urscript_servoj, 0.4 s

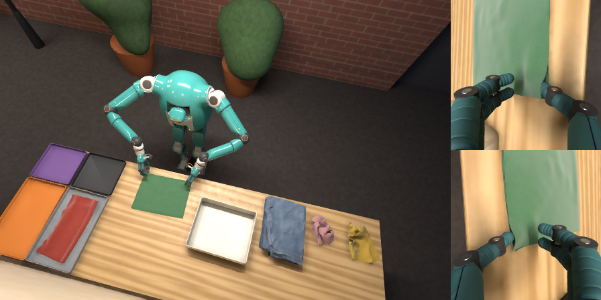R joints 52 57 -64 110 -143 46 -112, 518 -138 835, 58 35 -74, 79 0 61, 34, tips 0 -26 145, 12 25 146, -12 25 147. L joints 41 57 -50 110 -140 48 -123, 515 174 833, 58 -34 -74, -79 0 -62, 33, tips 0 26 146, 12 -25 146, -12 -25 147. Torso joints 486. Base. Camera 1099 491 2483, -48 -7 -87, -23 97 5
servoj([0.9077, 0.9967, -1.1108, 1.9130, -2.5004, 0.8053, -1.9496]) # right
rq_move(186) # right
set_thumb([0.000, -0.026, 0.145]) # right
set_index([0.012, 0.025, 0.146]) # right
set_middle([-0.012, 0.025, 0.147]) # right
servoj([0.7100, 1.0009, -0.8755, 1.9238, -2.4486, 0.8403, -2.1514]) # left
rq_move(188) # left
set_thumb([0.000, 0.026, 0.146]) # left
set_index([0.012, -0.025, 0.146]) # left
set_middle([-0.012, -0.025, 0.147]) # left
set_torso([0.486])
set_base([0.000, 0.000, 0.0000])

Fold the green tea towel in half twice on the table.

servoj([0.8803, 1.0342, -1.0935, 2.0162, -2.5342, 0.8551, -1.9017]) # right
rq_move(188) # right
servoj([0.6735, 1.0396, -0.8561, 2.0264, -2.4799, 0.8799, -2.0998]) # left
rq_move(189) # left
set_index([0.012, -0.025, 0.147]) # left
